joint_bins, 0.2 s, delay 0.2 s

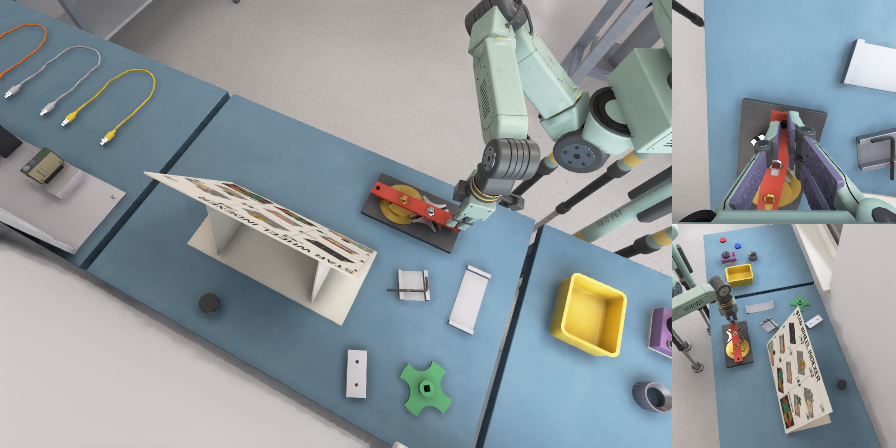R joints 41 116 -73 126 -59 88 -76, 527 174 60, 0 0 -100, 27 96 0, 8. Torso joints 568. Base. Camera 823 507 776, -1 -40 -92, -100 -2 2

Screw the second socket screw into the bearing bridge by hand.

131 133 126 128 132 123 155 13 128 128 128 128
